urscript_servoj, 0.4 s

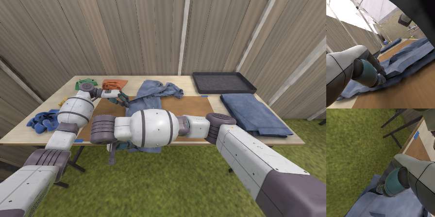R joints 88 7 -85 114 44 -101 2, 489 173 838, 32 -53 -78, 9 84 -53, 0, tips 19 48 154, 26 63 155, 5 61 155. L joints 66 30 -14 63 103 -91 -81, 800 267 853, 5 -55 -83, -7 83 -56, 0, tips 23 -49 154, 33 -66 156, 6 -60 154. Torso joints 434. Base. Head 0 45. Camera 219 0 1390, 71 0 -71, 0 -100 0
servoj([1.5297, 0.1263, -1.4758, 1.9946, 0.7628, -1.7665, 0.0332]) # right
rq_move(255) # right
set_thumb([0.019, 0.048, 0.154]) # right
set_index([0.026, 0.063, 0.155]) # right
set_middle([0.005, 0.061, 0.155]) # right
servoj([1.1605, 0.5305, -0.2369, 1.1010, 1.8017, -1.5852, -1.4110]) # left
rq_move(255) # left
set_thumb([0.023, -0.049, 0.154]) # left
set_index([0.033, -0.066, 0.156]) # left
set_middle([0.006, -0.060, 0.154]) # left
set_torso([0.434])
set_base([0.000, 0.000, 0.0000])
set_head([-0.0012, 0.7849])

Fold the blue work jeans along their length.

set_thumb([0.024, 0.076, 0.142]) # right
set_index([0.029, 0.043, 0.146]) # right
set_middle([0.006, 0.052, 0.150]) # right
servoj([1.1601, 0.5313, -0.2365, 1.1019, 1.8016, -1.5847, -1.4104]) # left
rq_move(191) # left
set_thumb([0.021, -0.030, 0.153]) # left
set_index([0.030, -0.084, 0.155]) # left
set_middle([0.006, -0.081, 0.154]) # left
set_base([0.000, 0.000, 0.0001])
set_head([-0.0012, 0.7837])
